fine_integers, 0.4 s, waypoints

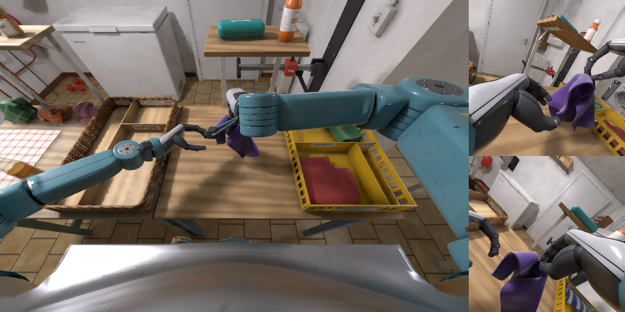R 487 1 242, 30 5 -95, 94 16 31, 0, tips 16 43 122, 20 59 124, 4 59 124. L 465 108 153, -4 -93 -38, -100 7 -7, 38, tips 15 -20 124, 21 -73 126, 4 -73 126. Base. Head 0 57. Camera 127 0 582, 54 0 -84, 0 -100 0
48668,65,24229,18762,22331,3504,33,1573,4347,12175,2033,5869,12444,372,5890,12380,46535,10783,15253,14052,-15715,10196,3758,1491,-2044,12416,2105,-7280,12570,380,-7324,12569,0,0,0,8,10002

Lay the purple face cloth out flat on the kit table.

48663,60,24238,18762,22325,3507,0,1729,5290,11790,2045,5053,12130,393,5566,12231,46785,10301,15192,13889,-13916,10794,3940,1502,-1970,12418,2104,-7444,12569,382,-7381,12567,0,-22,0,13,9997
